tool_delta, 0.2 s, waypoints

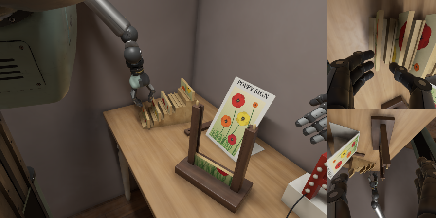R 351 269 414, -50 79 36, -58 0 -82, 126, tips 0 -75 145, 23 74 147, 0 74 147, -23 74 147. L -89 506 895, 17 99 4, 95 -17 26, 28, tips 0 24 145, 23 -22 147, 0 -22 147, -23 -22 147. Base. Camera 1399, 0 53 85, 100 0 0

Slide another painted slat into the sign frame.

R500500500 L501494522501500495499t500500500i500501500m500500500r500500500 B500500500
